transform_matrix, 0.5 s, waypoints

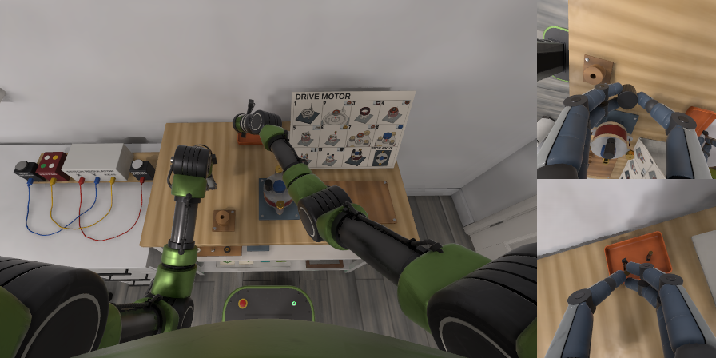R 738 79 966, 55 1 -84, -14 -99 -9, 0, tips 0 -9 145, 12 8 147, -12 4 145. L 480 189 1022, 0 0 -100, 98 18 0, 18, tips 0 21 145, 12 -14 147, -12 -14 146. Base. Head 0 62. Camera 98 1 1755, 47 0 -88, 0 -100 0
right matrix: 0.827 -0.136 0.546 0.738 -0.165 -0.986 0.006 0.079 0.538 -0.095 -0.838 0.966; gripper: 0.000; thumb: 0.000 -0.009 0.145; index: 0.012 0.008 0.147; middle: -0.012 0.004 0.145
left matrix: -0.180 0.984 -0.002 0.480 0.984 0.180 0.000 0.189 0.000 -0.002 -1.000 1.022; gripper: 0.018; thumb: 0.000 0.021 0.145; index: 0.012 -0.014 0.147; middle: -0.012 -0.014 0.146
base: 0.000 0.000 0.000
head: -0.001 1.082

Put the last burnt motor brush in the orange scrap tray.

right matrix: 0.806 -0.136 0.576 0.763 -0.170 -0.986 0.005 0.080 0.567 -0.101 -0.818 0.919; thumb: 0.000 -0.006 0.143; index: 0.012 0.001 0.144; middle: -0.012 0.003 0.145
left matrix: -0.180 0.984 -0.003 0.480 0.984 0.180 0.000 0.189 0.000 -0.003 -1.000 1.022; gripper: 0.003; thumb: 0.000 0.013 0.143; index: 0.012 -0.005 0.144; middle: -0.012 -0.006 0.144
